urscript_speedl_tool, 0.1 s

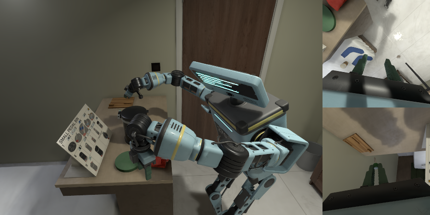R -299 627 1304, -54 66 53, -37 38 -85, 12. L -90 570 509, -1 100 -1, 55 0 -84, 50. Base. Camera 1773, -2 50 87, 100 5 0

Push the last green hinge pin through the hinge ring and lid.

speedl(in_tool([-0.045, 0.240, -0.094, 0.19, -0.13, -0.06]), a=5) # right
rq_move(255) # right
speedl(in_tool([0.000, 0.000, 0.000, 0.00, 0.00, 0.00]), a=5) # left
rq_move(139) # left
set_base([0.000, 0.000, 0.00])
